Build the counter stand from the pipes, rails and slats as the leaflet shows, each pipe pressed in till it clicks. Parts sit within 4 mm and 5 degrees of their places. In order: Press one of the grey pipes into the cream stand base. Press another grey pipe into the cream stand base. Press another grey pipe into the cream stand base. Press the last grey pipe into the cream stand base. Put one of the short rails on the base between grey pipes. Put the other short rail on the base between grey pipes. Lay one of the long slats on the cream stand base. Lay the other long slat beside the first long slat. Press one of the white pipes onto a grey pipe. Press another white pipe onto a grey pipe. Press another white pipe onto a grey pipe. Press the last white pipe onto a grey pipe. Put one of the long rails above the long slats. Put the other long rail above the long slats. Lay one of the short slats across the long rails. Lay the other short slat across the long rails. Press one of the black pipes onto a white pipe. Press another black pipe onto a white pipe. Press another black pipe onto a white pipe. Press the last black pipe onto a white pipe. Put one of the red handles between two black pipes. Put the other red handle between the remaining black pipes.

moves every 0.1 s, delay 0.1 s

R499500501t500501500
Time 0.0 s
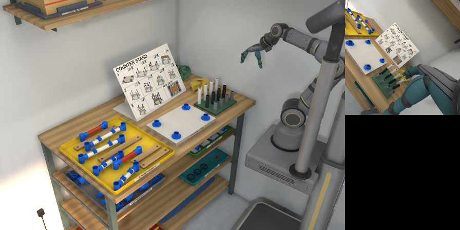C535 R597695641500600500419500559081t513490603i518589604m503589605e664661565

R496505502500502500500t500506501i500494501m500494500
R490513504500504500500t500511501i500489501m500488500
R483524506500509500500t500515501i500488501m500488500
R475535508500515500500t500513500i500489500m500488500
R470543510500520500500t500511500i500489500m500488500
R466549512500524500500t500512500i500489500m500488500
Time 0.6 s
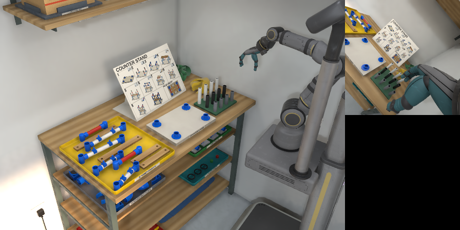C535 R593701642500600500424500565060t513504605i518576606m503577605e661660565

R465553512500525500500t500506500i500490500m500490500
R464556512500526500500t500505500i500495500m500495500
R463556512500525500500t500499500i500499500m500499500
R463555512500525501500t501511498i500493499m500497499
R462553513501525501500t500501500i500498500m500498500
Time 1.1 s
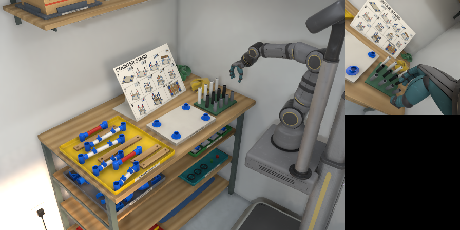C535 R580720646501600500449501586038t513514605i518564606m503564605e644655567

R461552513501526501500t500507499i500494499m500497499
R461552513501525501500t499497500i500502500m500500501
R461552513501525501500t500498500
R466549511501522501500
R474544508501517500500
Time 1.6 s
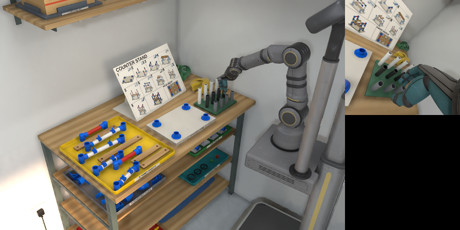C535 R564742651501600499483501598033t513517604i518562605m503563606e619656582

R484533505501512500500
R492520503m500500499
hold
hold
hold
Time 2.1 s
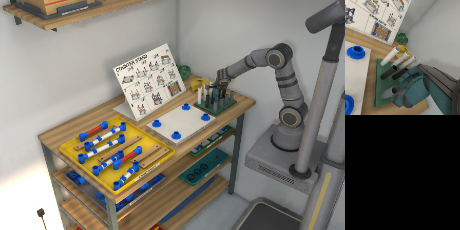C535 R559752653501600500496500600034t513516604i518562605m503563605e611660586

R500500500
hold
R501505499
R502514499500499501500
R502522499
R502526500
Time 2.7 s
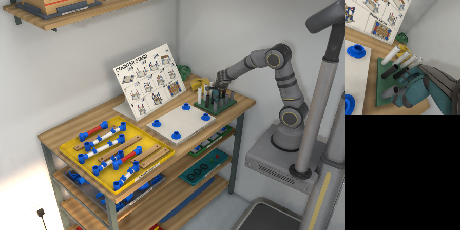C535 R559755652500600500496500600034t513516604i518562605m503563605e610660586

R501521501
R501514501
hold
hold
hold
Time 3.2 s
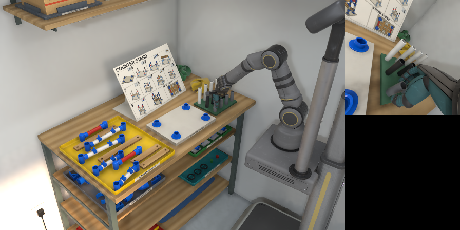C535 R560761653500600500495500600034t513516604i518562605m503563605e607662588

hold
R499501500t500503500i500497500m500497500
R498501500t500504500i500496500m500496500
Ri500495500m500496500
Rt500504500i500496500m500496500
R499500500i500496500m500496500
Rt500503500i500495500m500496500
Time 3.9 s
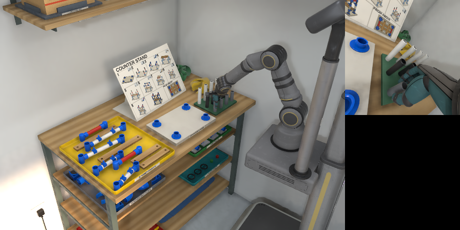C535 R559762652500600500495500600024t513520604i518557605m504558605e606662588

Rt500503500m500496500
Rt500503500i500495500m500496500
Rt500504500i500495500m500496500
Ri500495500m500496500
Rt499499500i500501500m500496500
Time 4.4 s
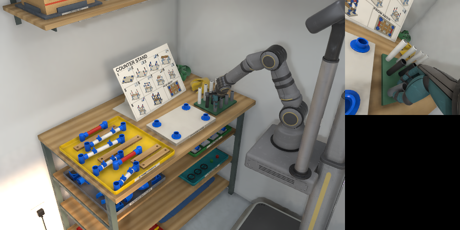C535 R559762652500600500495500600015t513524604i518551606m504552605e606662588

Rt500501500i500498499m500501500
Rt500506498i500495498m500500499
Rt501512497i499491498m500498499
R500499500t501511497i499493498
R500491501t501509498m500497499
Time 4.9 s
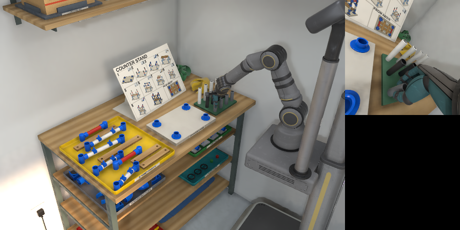C535 R559762652500600500495500600013t513525604i518550606m503551605e606662588

R499480500i500493498
R497464500500497500500t501509498
R492451497500494500500
R479448491500489500500t501510497i499493497m500497499
R464454484499485500500
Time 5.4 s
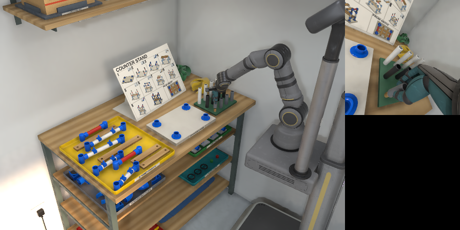C535 R558753652500600500493500600013t513525604i518550606m503551605e611660586

R448470476499482500500i499493497
R438486472499481500500t501511497
R432498469500481500500
R430504468500481500500t501512496i500491497m501496498
R428507467500481501500
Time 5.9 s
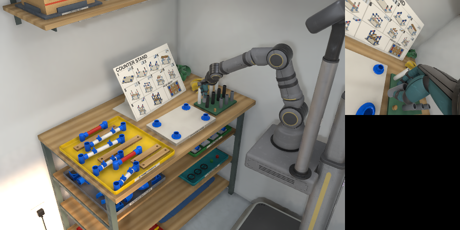C535 R537742643500600500470500595012t513526604i517550605m503551605e608661585

R428509467500481501500
R427508467500480501500
R427506467500480501500
R428506468500481501500
R429508468500481501500
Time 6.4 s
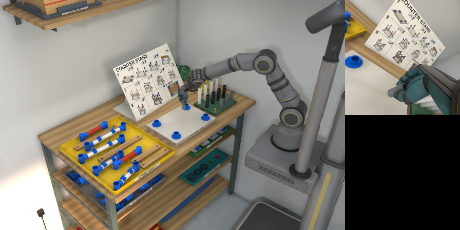C535 R513745631500600500449500586012t513526604i518549605m504551605e597667587

R432512470500482501500
R437515473500483501500
R450517479500486501500
R464517485500489501500
R480513492t502512496i499492497
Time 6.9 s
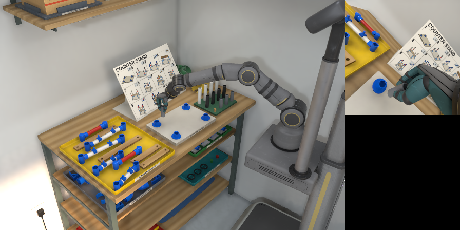C535 R486750619500600500429500571012t513526604i518549605m504551605e580685589

R490508497
hold
hold
hold
hold
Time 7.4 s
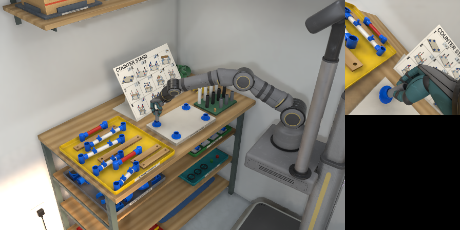C535 R482753617500600500426500567012t513526604i518549605m504551605e578688589

hold
R501499501
hold
R501498501
hold
R501499501
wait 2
R500500501501500500500t502510498i499493498
R498500502503500501500t502508498i499494498m500497499
R497501502504500501500t502507498i499495498
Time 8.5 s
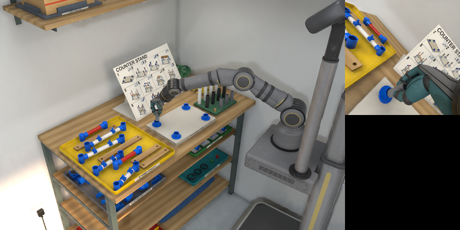C535 R482752618500600500426500568012t513525604i518549605m504551605e578688589

R497503502t502507498m500498499
R499505501502500501500
R500506501t501506499i500496499
R501507500t500506499
R500507500m500499500
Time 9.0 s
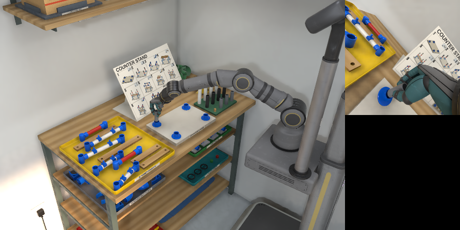C535 R481754618499600504426496567013t515525604i518550605m504550604e578689588

R500507500
R500507500
R500507501
R501507501t500505499
R501507501
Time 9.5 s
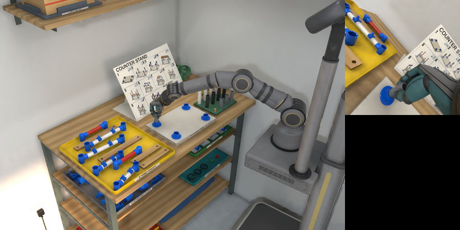C535 R481757618498600504426496567013t514525604i518550605m504551605e577690588

R501507501
R500506500
hold
hold
hold
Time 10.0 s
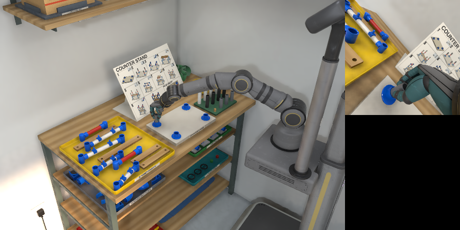C535 R481759618498600504426496567013t514525604i518550605m504551605e577690588

R501502500
hold
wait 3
R500502501t500507498i500495498m500497499
R500503502
Rt500508498
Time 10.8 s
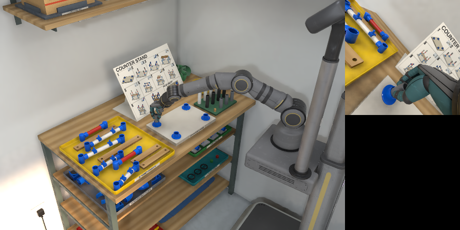C535 R481759618498600504426496567012t514525604i518550605m504551605e577691588

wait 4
R500501500t500504499i500498499m500499499
R500500500t500501500i500500501m500499500
Rt500499500i500501500m500501500
R500499500t500498500i500502500m500502500
Rt500497500i500502499m500503500
R500496501t500497500i500503500m500503500
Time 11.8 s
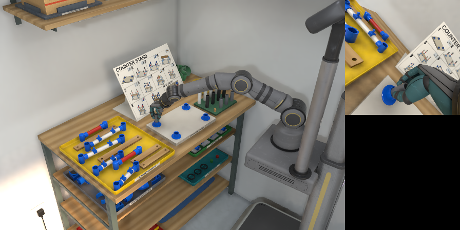C535 R481760618498600504426496567016t513524604i518551605m504553605e577691588

R501488501500501500500t500492500i500510500m500509500
R503478502500503500500t500494500i500510500
R510466505500507500500
R520458510500511500500t499498500
R535457517499515500500
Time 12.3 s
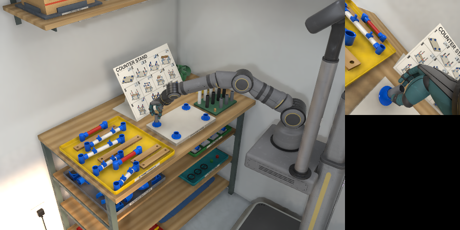C535 R482753619499600504429496570032t513517604i518561605m503562605e579687587

R549462523499517500500
R560475528499519500500
R566486531499519500500
R569496533499519499500
R570501534499519499500
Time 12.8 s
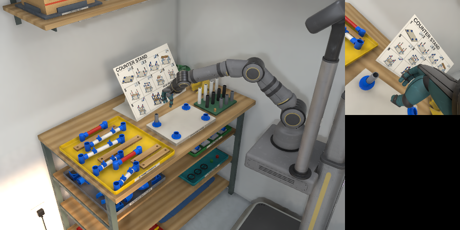C535 R498742627499600503444496583033t513516604i518562605m504562605e588674586

R570504534499519499500
R571505535499519499500
R571506534499519499500
R570507533499519499500
R568507533499519500500
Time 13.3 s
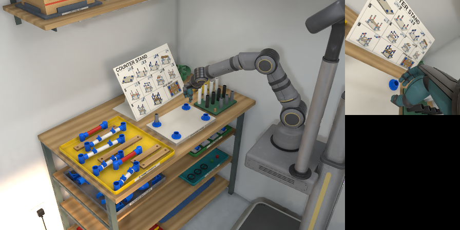C535 R525743640500600503466497594033t513516604i518562605m504562605e601664585

R567506533499519500500
R568505532499519500500
R568505532499519499500
R566509531499518499500
R560513529499517499500
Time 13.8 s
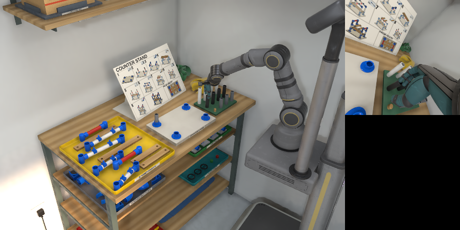C535 R550745652500600501490499599033t513516604i518562605m504562605e609660584

R546519523499514500500
R532522515499511500500e499503510
R518518508
hold
hold
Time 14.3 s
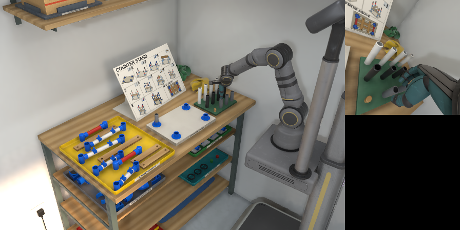C535 R568752660500600500509500600033t513516604i518562605m504562605e611660587

hold
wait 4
R499500501
hold
hold
R500500500
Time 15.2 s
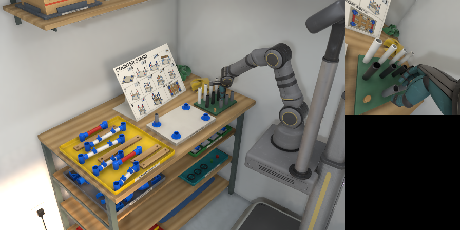C535 R568753660500600500509500600033t513516604i518562605m504562605e611660588

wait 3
R500509502
R499517502
R499523503
R500524502
R500518502
